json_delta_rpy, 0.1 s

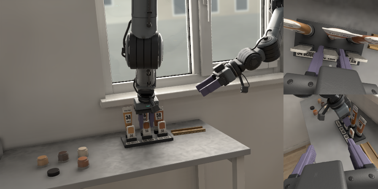R 173 -73 987, 52 70 -49, 80 -60 -1, 75. L 375 58 840, 31 -14 -94, -40 -92 0, 33. Base. Camera -583 739 1211, 80 -56 -20, -59 -81 -8

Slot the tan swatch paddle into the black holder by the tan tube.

{"left": {"position": {"x": -0.1, "y": -0.2, "z": -1.7}, "grip": 0.24}}
